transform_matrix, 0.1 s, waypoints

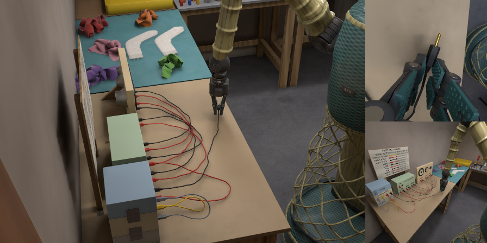R 470 -442 51, 0 0 -100, -72 69 0, 13. Base. Camera 1555 804 1193, -47 -66 -59, -80 60 -3
matrix: -0.694 -0.720 0.003 0.470 -0.720 0.694 0.002 -0.442 -0.004 -0.001 -1.000 0.051; gripper: 0.013
base: 0.000 0.000 0.000

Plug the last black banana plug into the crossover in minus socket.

matrix: -0.626 -0.779 0.001 0.487 -0.779 0.626 0.003 -0.428 -0.003 0.001 -1.000 0.075; gripper: 0.007
base: 0.000 0.000 0.001
